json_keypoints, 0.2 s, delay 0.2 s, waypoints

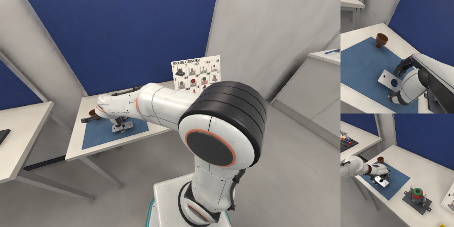R 523 318 40, 0 0 -100, 99 10 0, 69, tips 21 22 177, 34 112 178, 9 113 178, -14 57 93, -31 55 84. Camera 19 137 592, 68 -17 -72, -25 -97 0
{"arm": {"points": [522.9, 317.9, 159.5, 478.3, 313.1, 39.6, 567.1, 322.4, 39.5], "thumb": [21.5, 22.0, 176.9], "index": [33.9, 112.3, 178.4], "middle": [8.6, 112.8, 178.0], "ring": [-14.1, 57.1, 93.4], "little": [-30.5, 55.2, 84.3]}}

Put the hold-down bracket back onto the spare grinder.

{"arm": {"points": [522.8, 320.7, 149.6, 479.1, 315.5, 29.6, 566.3, 324.8, 29.5], "thumb": [21.5, 21.2, 176.9], "index": [33.8, 110.8, 178.4], "middle": [8.6, 111.1, 178.0], "ring": [-14.1, 57.3, 94.4], "little": [-29.5, 55.2, 84.3]}}
